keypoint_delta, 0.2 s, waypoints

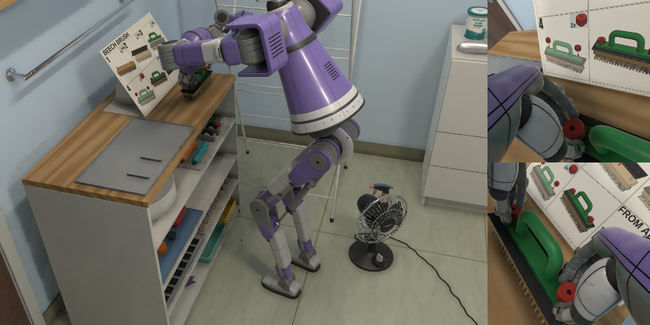R -203 1011 2105, 5 99 -16, -96 0 -27, 24, tips 15 25 124, 24 63 125, 6 66 126, -10 40 66. L -252 1012 1951, -9 99 14, 85 0 52, 25, tips 15 -25 125, 24 -66 125, 6 -65 125, -10 -40 66. Base. Camera 1081, -2 59 81, 100 3 0

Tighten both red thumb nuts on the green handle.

R507501501484500485494500509t500508499i500499500m500496499r500500499 L496500498510500492509500517t500496499i499501500m500502500r500500500
